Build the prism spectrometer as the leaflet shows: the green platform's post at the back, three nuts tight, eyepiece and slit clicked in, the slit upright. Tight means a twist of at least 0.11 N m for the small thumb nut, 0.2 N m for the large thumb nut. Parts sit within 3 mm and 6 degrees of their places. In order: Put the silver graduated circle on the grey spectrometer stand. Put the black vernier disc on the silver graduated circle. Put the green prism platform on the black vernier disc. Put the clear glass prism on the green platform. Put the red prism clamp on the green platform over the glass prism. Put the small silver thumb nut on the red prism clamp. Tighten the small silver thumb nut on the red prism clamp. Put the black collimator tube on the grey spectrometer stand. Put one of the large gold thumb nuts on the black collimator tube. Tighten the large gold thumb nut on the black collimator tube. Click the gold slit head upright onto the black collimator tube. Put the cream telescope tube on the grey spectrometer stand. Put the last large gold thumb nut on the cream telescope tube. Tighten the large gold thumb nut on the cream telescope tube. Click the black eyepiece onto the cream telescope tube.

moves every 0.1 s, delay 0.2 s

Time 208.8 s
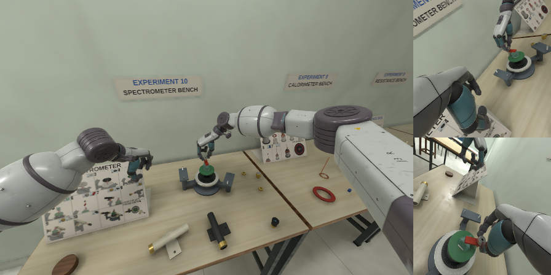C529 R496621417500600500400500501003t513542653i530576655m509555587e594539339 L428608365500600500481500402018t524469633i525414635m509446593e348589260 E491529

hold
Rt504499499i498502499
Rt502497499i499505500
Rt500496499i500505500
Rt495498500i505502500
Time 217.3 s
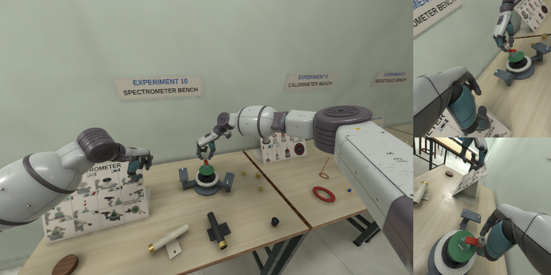C529 R497621417500600500400500501012t519536653i527582654m509556587e594539339 L428607365500600500481500402018t524469633i525414635m509446593e348589260 E491529

Rt490509500i508492500
Rt498509499i501492499
Rt505509499i496491498
Rt508509499i495491498
Rt508505500i496495499
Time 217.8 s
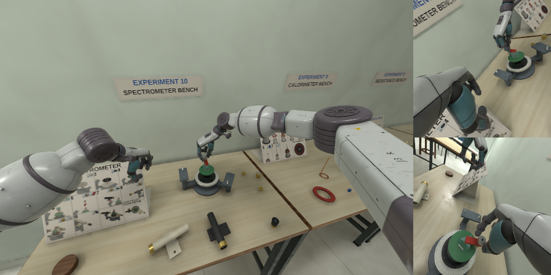C529 R497621417500600500400500501000t505547653i538571654m509556587e594539339 L428608365500600500481500402018t524469633i525414635m509446593e348589260 E491529

Ri497496499
Rt509504499i496496498
Rt510504499i495497498
Rt511504499i494497498
Rt511505498i494496498
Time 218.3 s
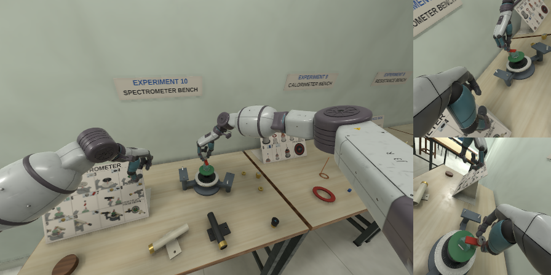C529 R497621417500600500400500501000t509544653i534573655m509556587e594539339 L428608365500600500481500402018t524469633i525414635m509446593e348589260 E491529

Rt511506498i494495498
Rt510507498i495494498
Rt509508498
Rt504499499i498502499
Rt502496499i499505500
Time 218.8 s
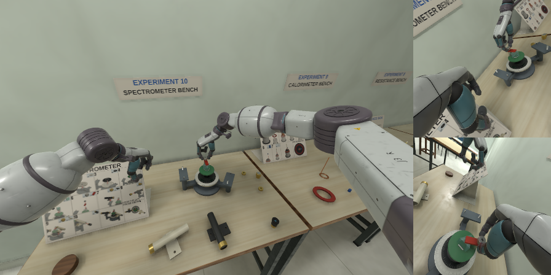C529 R497621417500600500400500501006t519540654i524577655m509556587e594539339 L428608364500600500481500402018t524469633i525414635m509446593e348589260 E491529

Rt500496499i500505500
Rt495498500i505502500
Rt489503500i511498500
Rt485507500i514493500
Rt487509500i511492500
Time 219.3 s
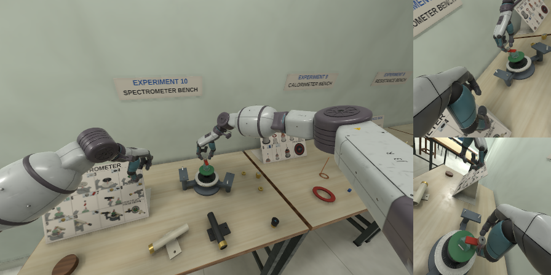C529 R497621417500600500400500501012t516537653i529582654m509556587e594539339 L428607365500600500481500402018t524469633i525414635m509446593e348589260 E491529

Rt495509500i505492500
Rt503509500i498492499
Rt508509499i495491498
Rt508505500
Rt508504500i496496499
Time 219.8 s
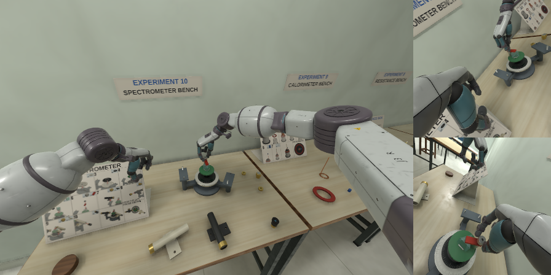C529 R497621417500600500400500501000t506548653i537571654m509556587e594539339 L428608365500600500481500402018t524469633i525414635m509446593e348589260 E491529

Rt508504499i496496498
Rt509504499i495496498
Rt510504498i495496497
Rt511504498i494496498
Rt512505498i494495498
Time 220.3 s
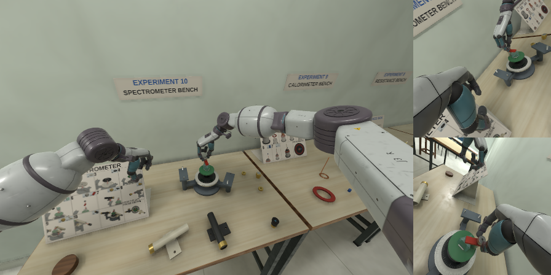C529 R497621417500600500400500501000t510544653i533574655m509556587e594539339 L428608365500600500481500402018t524469633i525414635m509446593e348589260 E491529

Rt511507498i494494498
Ri496494498
Rt505500500i497501500
Rt503498499i499504499
Rt502496499i500505499
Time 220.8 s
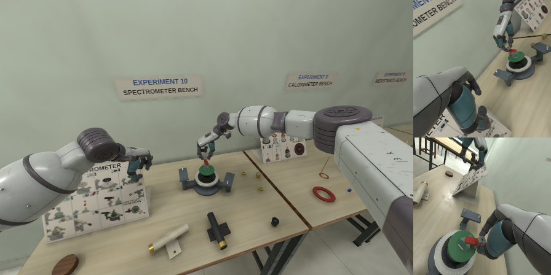C529 R496621417500600500400500501007t520540654i524578655m509556587e594539339 L428607365500600500481500402018t524469633i525414635m509446593e348589260 E491529

Rt497498500i503503500
R500500500t491500500i509500501
Rt485505500i513495500
Rt486509500i513492500
Rt492509500i507492500
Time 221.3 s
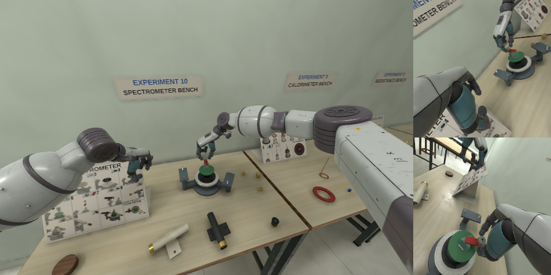C529 R497621417500600500400500501010t513538653i533581655m509556587e594539339 L428608365500600500481500402018t524469633i525414635m509446593e348589260 E491529

Rt500509499i500492499
Rt506509499i495491498
Rt508509499i495491498
Rt508504500i497495499
Rt508504500i496496499
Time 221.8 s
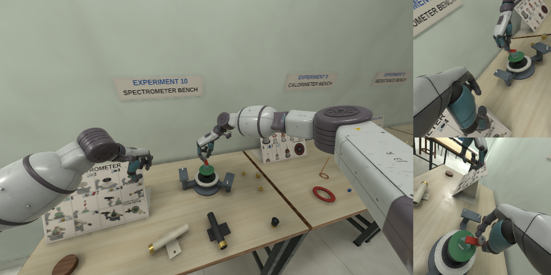C529 R497621417500600500400500501000t506548653i537571654m509556587e594539339 L428608365500600500481500402018t524469633i525414635m509446593e348589260 E491529

Rt509503499i496497498
Rt510504499i495497498
Rt510504498i494496497
Rt511505498i494496498
Rt511506498i494495498
